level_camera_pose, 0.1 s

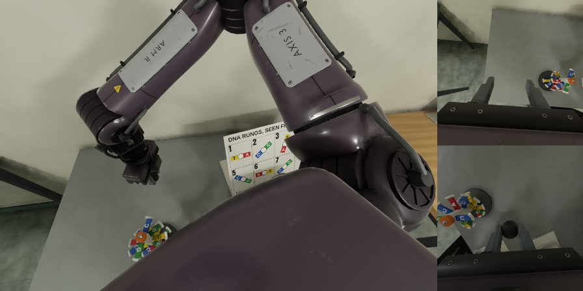R -199 502 222, 0 100 0, 11 0 99, 28. L -500 348 -9, -7 89 45, 99 0 14, 60. Base. Head -38 56. Camera 786, 0 83 56, 100 0 0
R450626306500600500511500599028 L375587248493589545599500514060 B500500500 E500500

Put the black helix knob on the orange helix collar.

R449625303500600499494501600000
